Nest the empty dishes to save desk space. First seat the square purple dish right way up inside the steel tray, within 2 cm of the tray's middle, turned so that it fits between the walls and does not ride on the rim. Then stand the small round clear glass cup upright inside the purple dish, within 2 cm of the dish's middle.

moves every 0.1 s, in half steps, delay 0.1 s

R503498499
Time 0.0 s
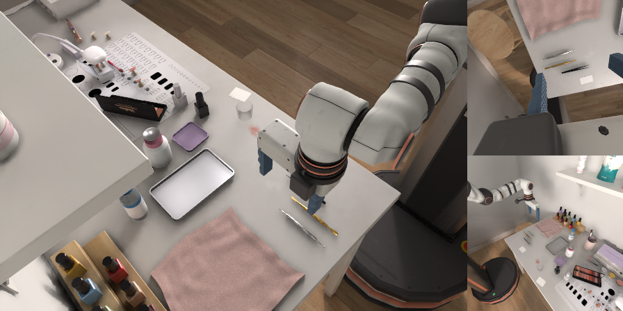C553 R522637324500600500432500573096e572582368

R503498499500500500460
R489496519500506500460
R466492545500518500460
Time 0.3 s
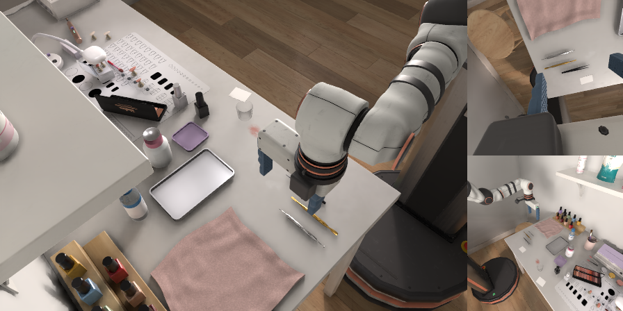C553 R522637324500600500432500573096e572582368

R448490567500530500500
R440486578500536500460
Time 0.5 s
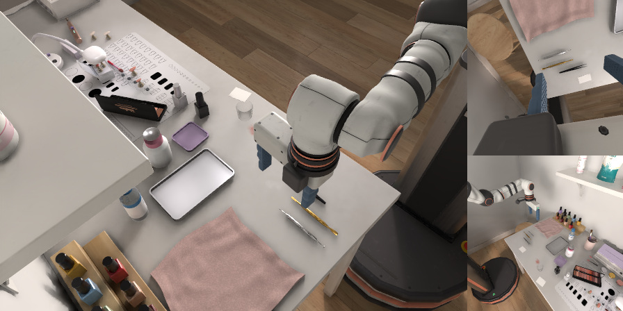C553 R518636328500600500437500578078e570584371

R436484583502542501462
R436484583502548501500
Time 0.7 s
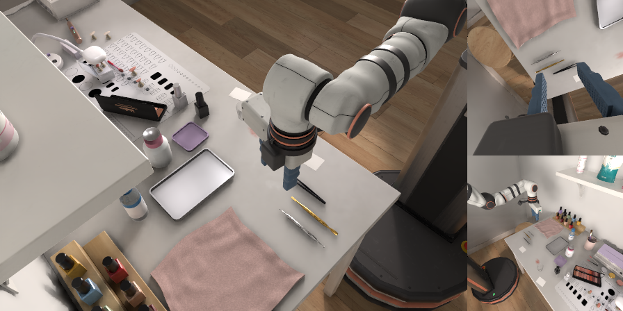C553 R511635337500600499448501586040e566586376

R438484584500550500500
R440482585500552500500
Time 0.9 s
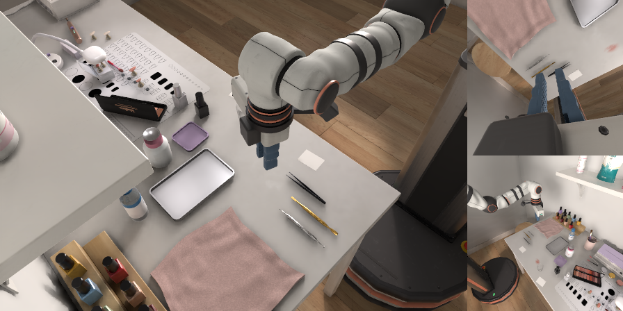C553 R504633346500600500465500594017e561587381

R442482586502554501500
R443482587502554501500
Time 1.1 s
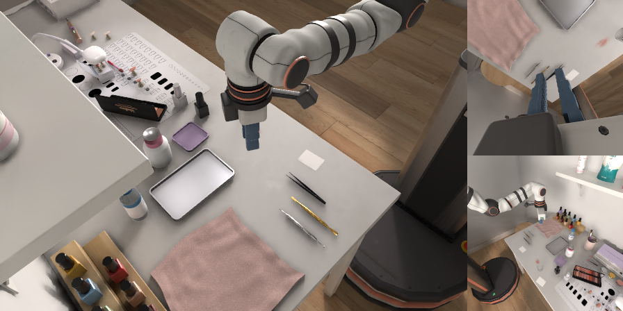C553 R497631356500600499485501599017e556587388

R446480587500554500500
R445480588500552500500
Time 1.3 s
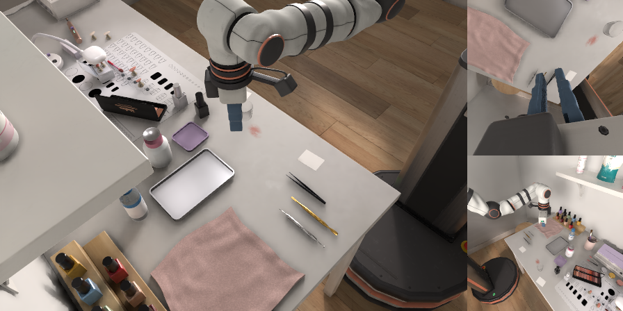C553 R490630366500600500506500600017e551586394

R447480589501550498500
R448478588500548500500
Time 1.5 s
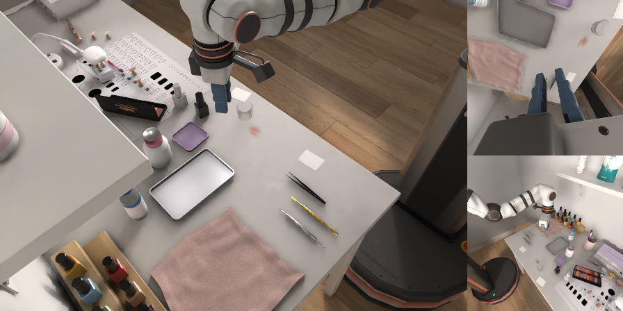C553 R484628375500600500526500597017e546584401

R449478589502546501500
R449480589502542501500
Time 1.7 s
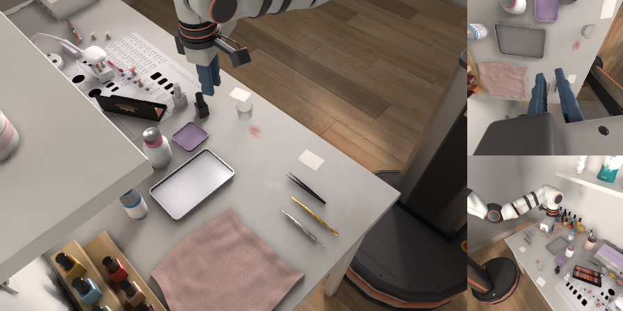C553 R478625385500600499544500590017e541581407

R456480578500532500500
R466484566500524500500
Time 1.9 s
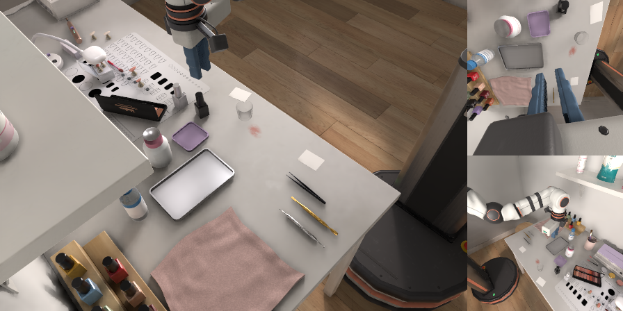C553 R472624395500600500558500581017e538577411

R480488542502516501500
R494494515
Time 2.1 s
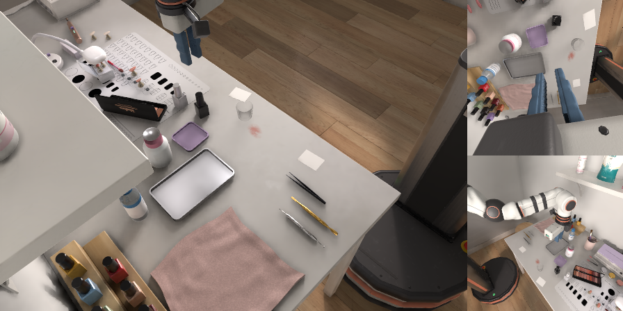C553 R467622403501600499566500575017e535572413

hold
hold
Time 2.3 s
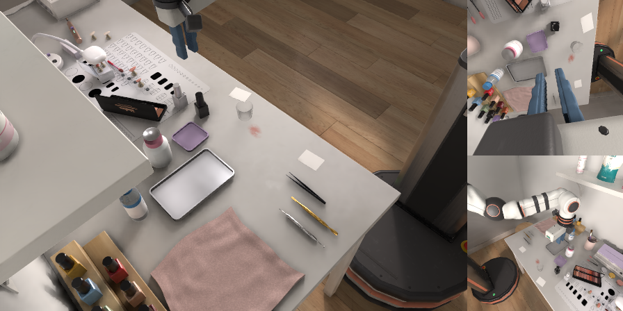C553 R466621405501600500568500573017e534571413

hold
hold
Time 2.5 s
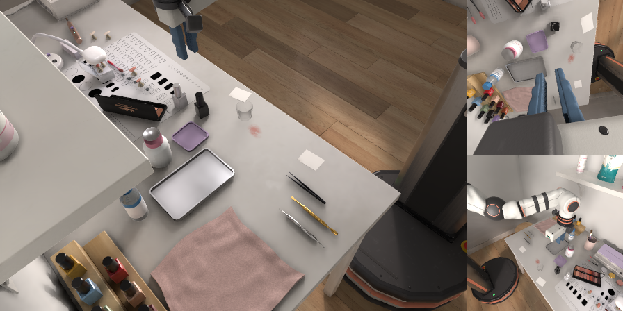C553 R466621405500600500568500573017e534571413

R504498500
hold
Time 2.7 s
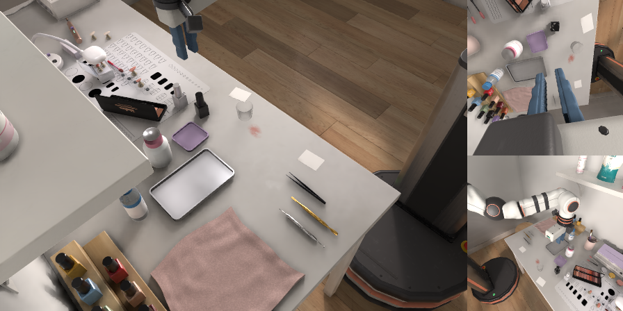C553 R466621405500600500568500573017e534571413

R507498500
hold
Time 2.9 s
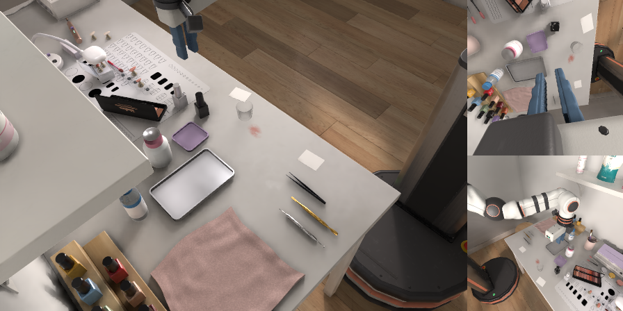C553 R466621405500600500568500573017e534571413

hold
hold
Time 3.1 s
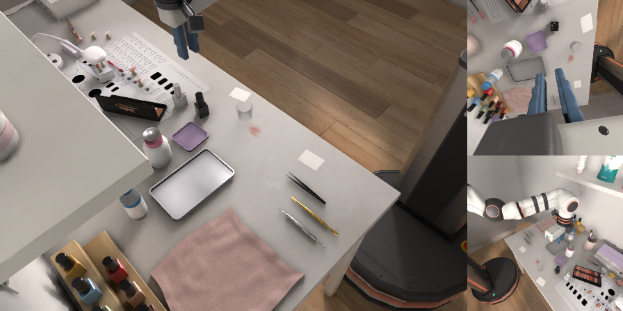C553 R467621405500600500568500573017e534572413

hold
R503500499
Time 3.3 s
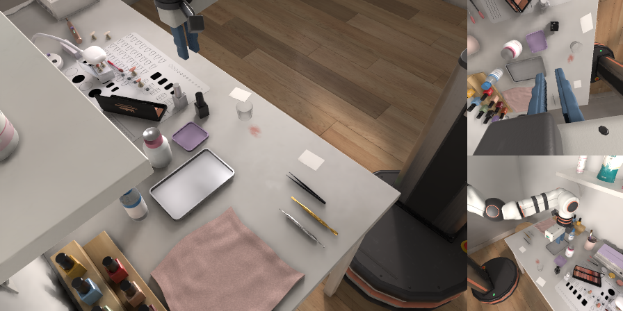C553 R467621405500600500568500573017e534572413

R503508499e499508502
R503518499e499522502
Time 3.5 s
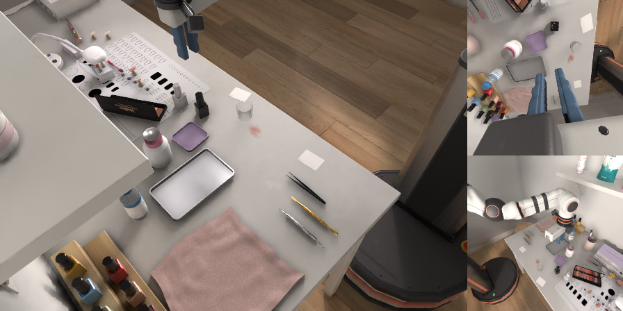C553 R466622405500600500568500573017e534572413

R503528499e499532502
R503538499e500538500
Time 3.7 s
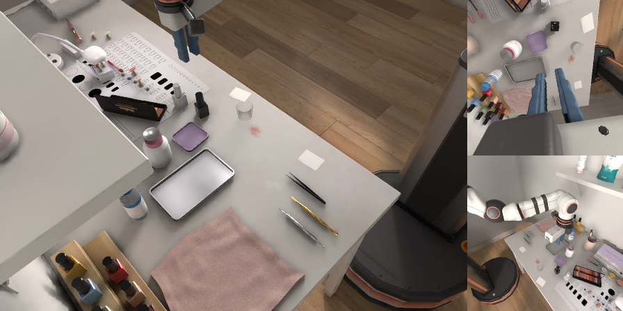C553 R467624405500600500568500573017e534574413

R503546499e500540500
R503550499e501542498
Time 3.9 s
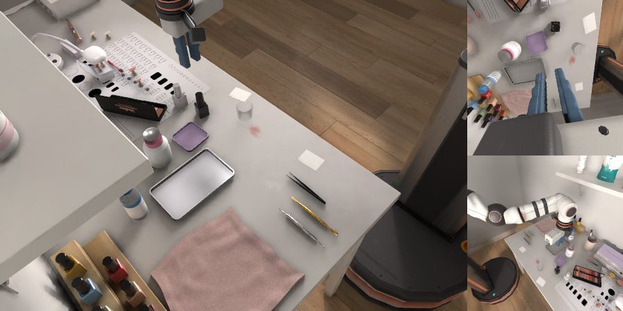C553 R466628405500600500568500573017e534578413

R503548499e500542500
R503542499e500542500
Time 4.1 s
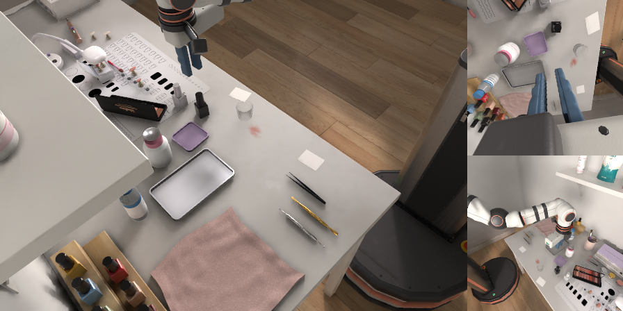C553 R466634405500600500568500573017e534583413

R503542499e500542500
R503542499e499542502
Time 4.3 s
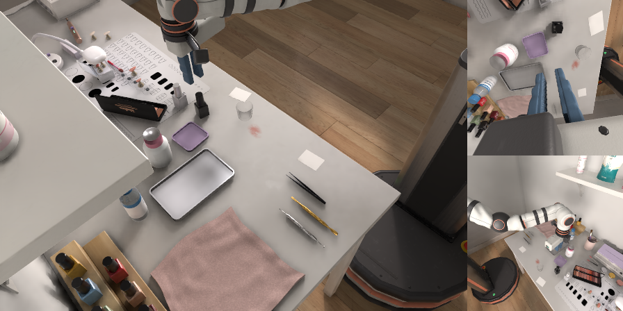C553 R466639405500600500568500573017e534588413

R503540502e499542502
R503540502e499542502
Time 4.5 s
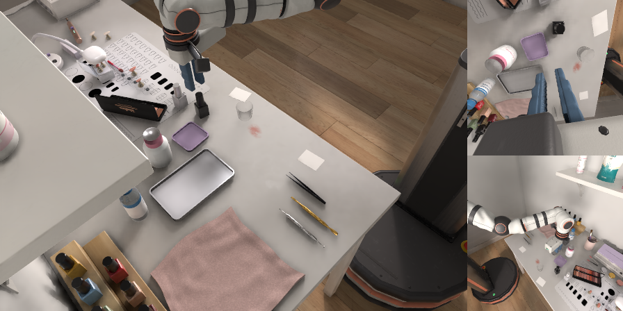C553 R466644405500600500568500573017e534593413

R503540499e500542500
R503540499e500542500
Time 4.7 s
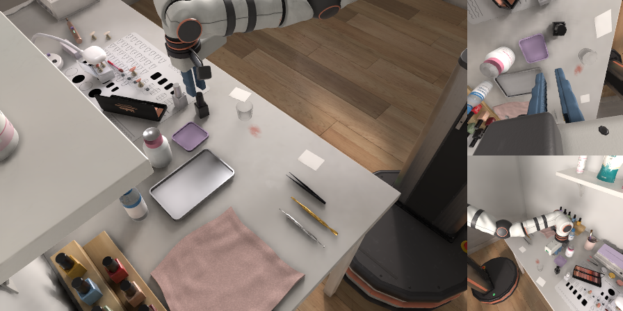C553 R466649405500600500568500573017e534598413

R503544499e500542500
R503542499e500542500
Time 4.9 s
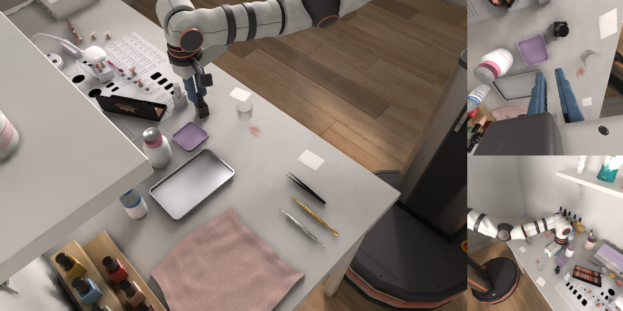C553 R466654405500600500568500573017e534603413

R503542499e500542500
R503540499e500542500
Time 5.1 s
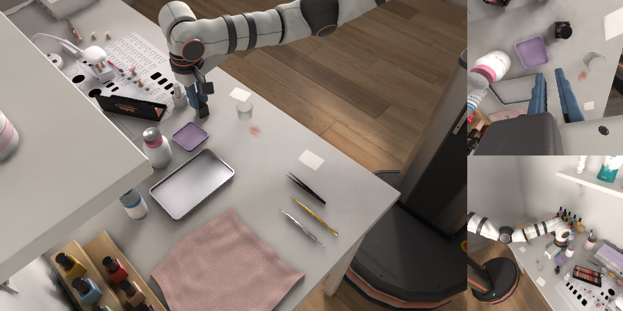C553 R466659405500600500568500573017e534608413

R503542499e500542500
R503542499e500542500
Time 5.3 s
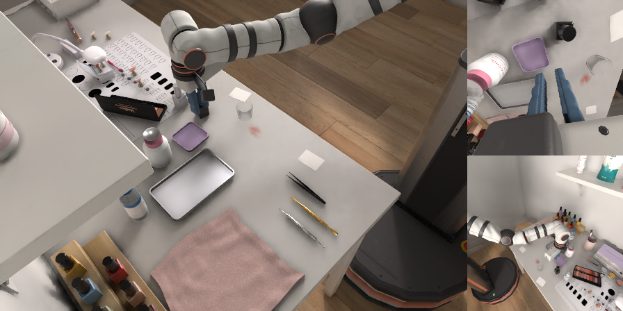C553 R466664405500600500568500573017e534613413

R503540499e499542502
R503534499e501542503
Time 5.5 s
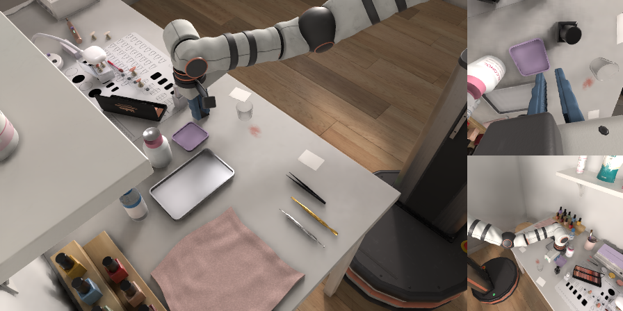C553 R466669405500600500568500573017e534617413

R503526502e500538504
R503516502e498522503
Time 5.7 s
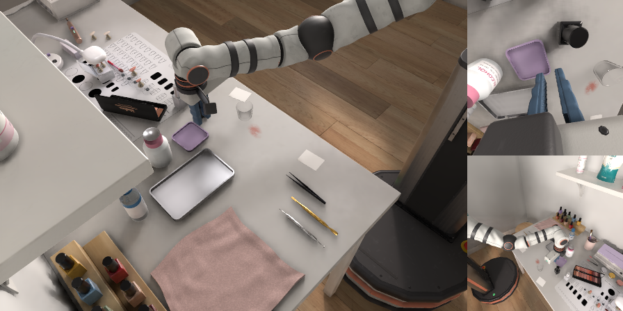C553 R466673405500600500568500573017e534622413

hold
hold
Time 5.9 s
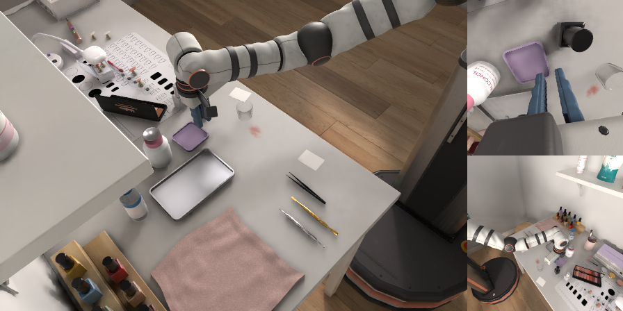C553 R466675405500600500568500573017e534625414

hold
R503500499
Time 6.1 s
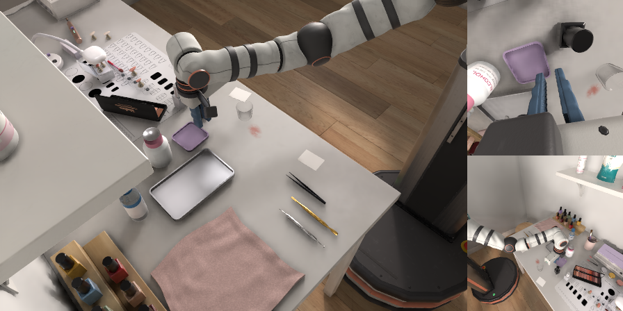C553 R466675405500600500568500573017e534625414

hold
hold
R502518504
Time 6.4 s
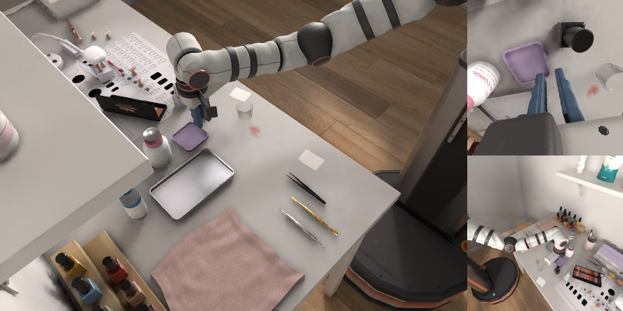C553 R466675405500600500568500573017e534625413

R502536508
R501538505
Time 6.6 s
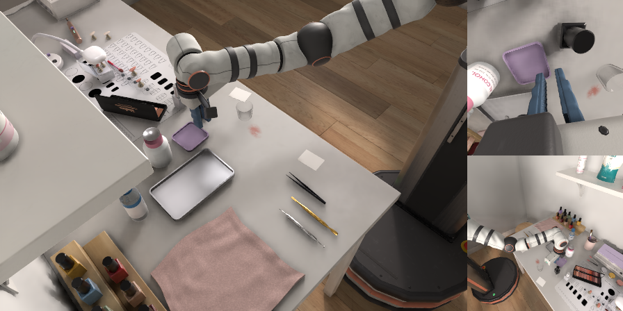C553 R466676405500600500568500573017e534625413

R502530501
R503516499
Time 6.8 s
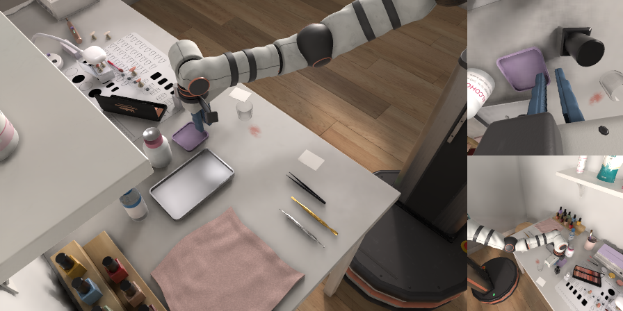C553 R466681406501600500568500573017e534625412

hold
hold
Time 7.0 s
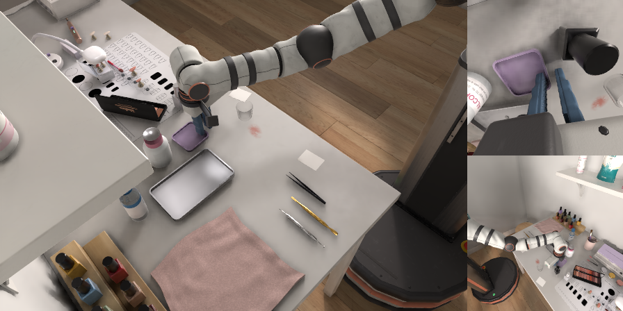C553 R466683406500600500568500574017e534626412

R504498500500500500482
hold
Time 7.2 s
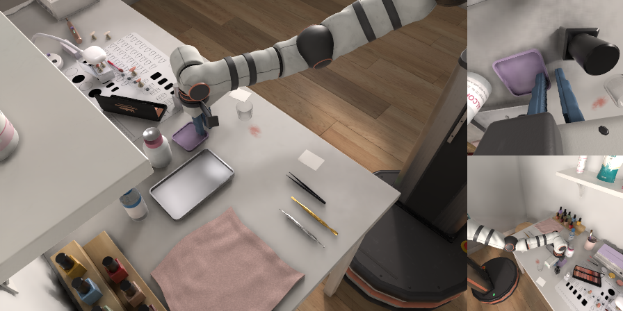C553 R466683406500600500568500573017e534626412

hold
hold
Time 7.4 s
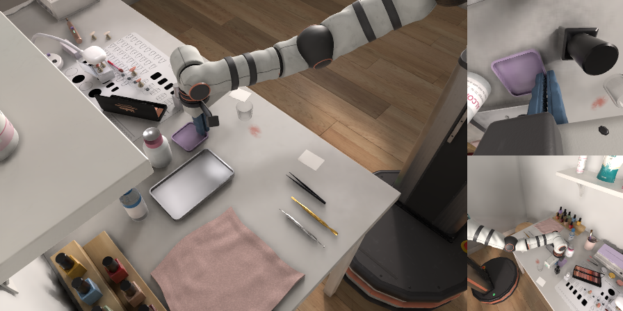C553 R467683406501600500568500574002e534626412

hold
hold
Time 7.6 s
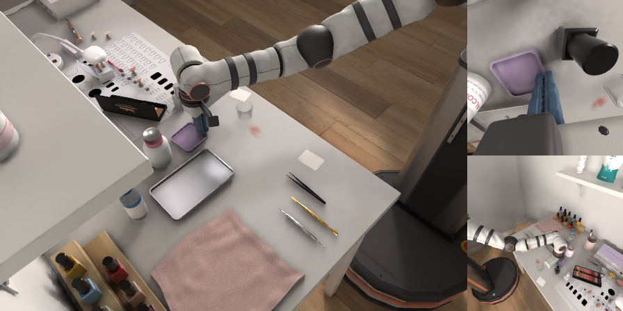C553 R467683406500600500568500573001e534626412

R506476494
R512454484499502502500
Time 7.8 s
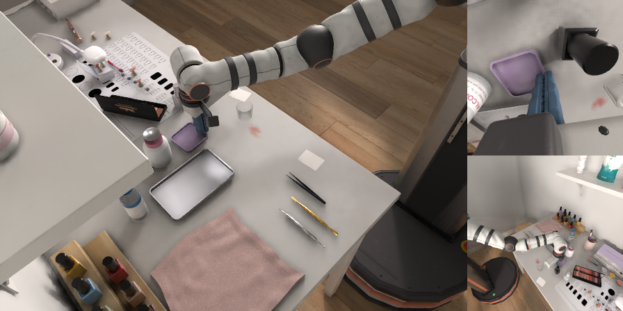C553 R467682405500600500568500573001e535626413

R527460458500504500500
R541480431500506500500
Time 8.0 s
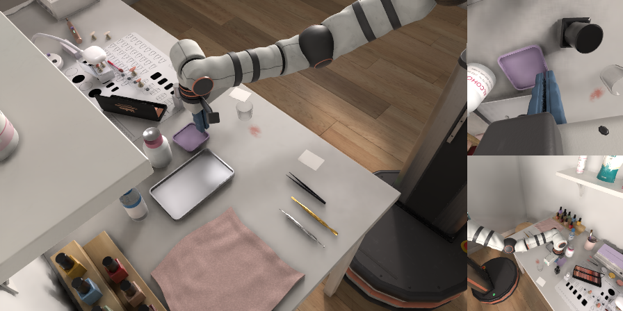C553 R468677403499600500569500573003e535627414

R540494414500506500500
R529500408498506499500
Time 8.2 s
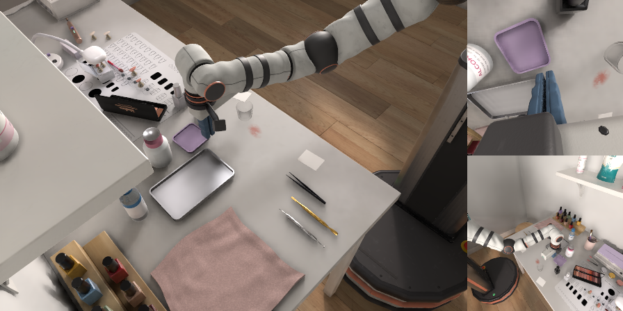C553 R472676395499600501571500571003e538630413

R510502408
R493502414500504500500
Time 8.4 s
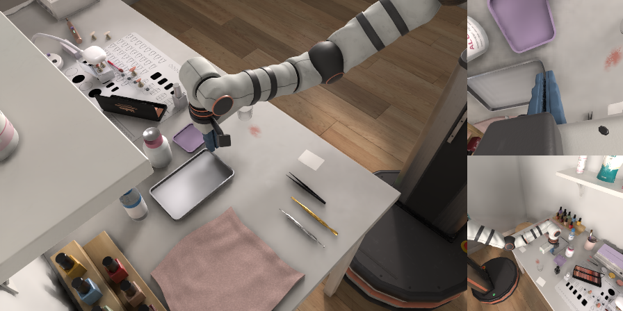C553 R475676385500600500572500569003e539632406

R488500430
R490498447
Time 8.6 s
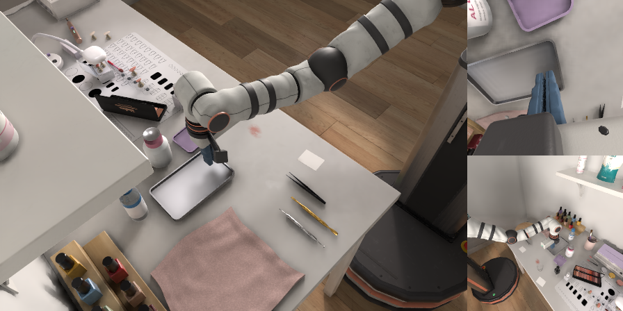C553 R473677376500600500573500568003e538628397

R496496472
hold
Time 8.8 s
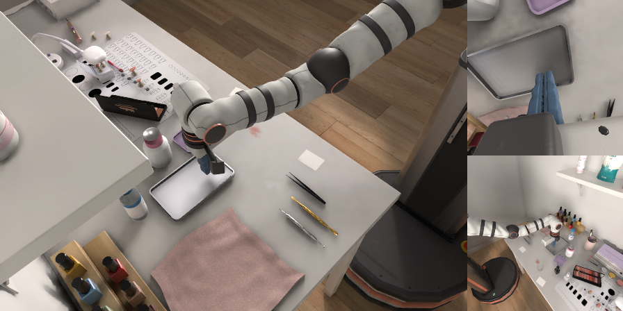C553 R472677371500600500573500568000e537624391

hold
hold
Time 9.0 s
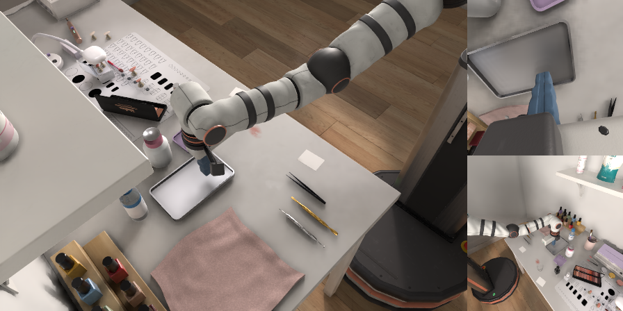C553 R472676371500600500573500568000e537623390

hold
R496494530500500500518
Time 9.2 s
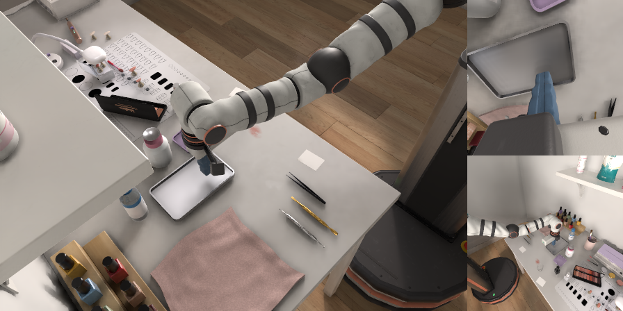C553 R472676371500600500573500568000e537623390

R492490565500498500500
R489492589500494500500
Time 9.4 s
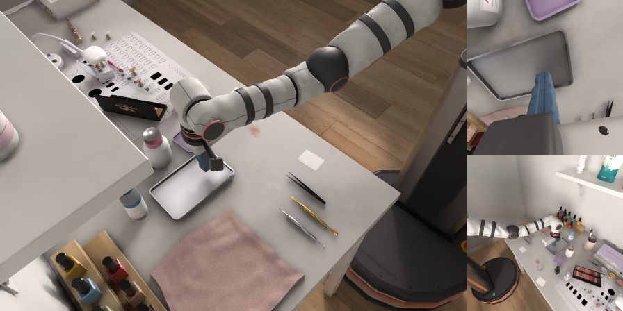C553 R471676375500600500573500568002e537624392

R487496597500492500500
R487498597500494500500
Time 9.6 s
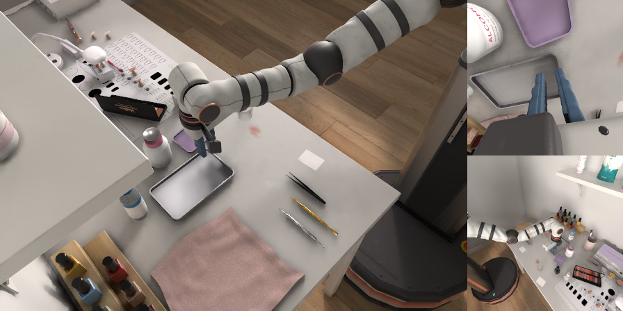C553 R470675385500600500571500570018e536626399

R488498591500494500500
R491498574
